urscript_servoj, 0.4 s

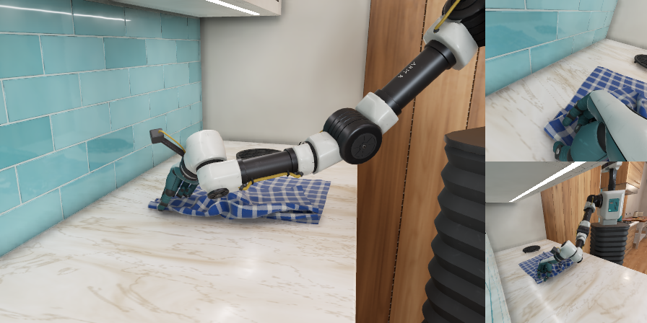R joints 35 19 46 -34 -71 125, 546 -557 18, 42 -27 -87, -44 -90 6, 14, tips 15 27 124, 16 68 124, 6 43 73, -10 40 65, -22 39 59. Torso joints 459. Camera 825 321 376, -47 -84 -27, -87 49 0
servoj([0.6059, 0.3273, 0.8034, -0.5949, -1.2419, 2.1731])
rq_move(218)
set_thumb([0.015, 0.027, 0.124])
set_index([0.016, 0.068, 0.124])
set_middle([0.006, 0.043, 0.073])
set_ring([-0.010, 0.040, 0.065])
set_little([-0.022, 0.039, 0.059])
set_torso([0.459])

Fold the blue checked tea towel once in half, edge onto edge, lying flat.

servoj([0.6082, 0.3280, 0.8003, -0.5821, -1.2383, 2.1729])
rq_move(228)
set_thumb([0.015, 0.030, 0.125])
set_index([0.015, 0.066, 0.126])
set_middle([0.006, 0.043, 0.074])
set_ring([-0.010, 0.040, 0.066])
set_little([-0.021, 0.039, 0.060])
